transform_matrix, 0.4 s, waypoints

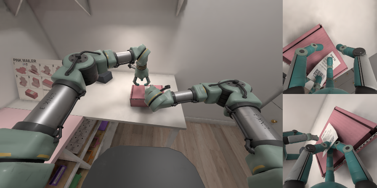R 587 -37 110, 85 3 -53, -53 -2 -85, 0, tips 0 -8 146, 5 4 146, -6 4 147. L 676 26 121, 31 1 -95, 95 1 31, 41, tips 0 28 147, 25 -15 146, -25 -14 146. Base. Camera 111 3 517, 74 3 -67, 5 -100 0
right matrix: 0.037 -0.526 0.850 0.587 -0.999 -0.019 0.032 -0.037 -0.001 -0.850 -0.526 0.110; gripper: 0.000; thumb: 0.000 -0.008 0.146; index: 0.005 0.004 0.146; middle: -0.006 0.004 0.147
left matrix: -0.008 0.952 0.306 0.676 1.000 0.007 0.005 0.026 0.003 0.306 -0.952 0.121; gripper: 0.041; thumb: 0.000 0.028 0.147; index: 0.025 -0.015 0.146; middle: -0.025 -0.014 0.146
base: 0.000 0.000 0.000

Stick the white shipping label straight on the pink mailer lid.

right matrix: 0.037 -0.528 0.848 0.587 -0.999 -0.019 0.032 -0.037 -0.001 -0.849 -0.528 0.109; gripper: 0.002; thumb: 0.000 0.004 0.140; index: -0.009 -0.005 0.135; middle: 0.010 -0.006 0.135
left matrix: -0.008 0.952 0.307 0.677 1.000 0.007 0.005 0.026 0.003 0.307 -0.952 0.121; gripper: 0.042; index: 0.025 -0.014 0.147
